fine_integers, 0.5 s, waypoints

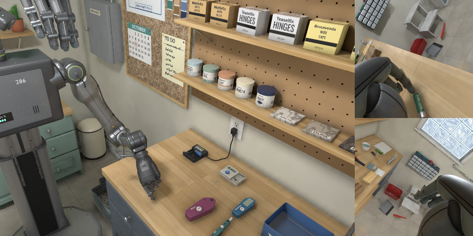R 676 54 782, 0 0 -100, 100 0 0, 114, tips 18 -13 147, 25 124 148, 5 125 149, -15 125 145, -33 123 122. L 558 366 20, 11 26 -96, -92 40 1, 40, tips 18 -16 148, 18 -94 149, 7 -54 75, -12 -51 67, -26 -50 61. Camera 1284 -137 929, -64 57 -51, 65 76 3
67647,5404,78218,-22217,-22211,54,11420,1775,-1257,14701,2510,12408,14843,470,12464,14913,-1493,12508,14473,-3344,12295,12239,55820,36639,1966,-15824,24265,2332,3984,1849,-1621,14809,1837,-9410,14884,730,-5359,7462,-1190,-5111,6694,-2611,-4976,6052

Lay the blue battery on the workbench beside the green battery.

67652,5379,78229,-22224,-22204,29,11420,1775,-1255,14701,2510,12407,14843,469,12463,14914,-1494,12507,14473,-3344,12294,12240,54685,42633,7891,-16685,23293,2933,3689,1849,-1721,14808,1837,-9310,14884,730,-5212,8605,-1178,-4760,7696,-2501,-4536,6728
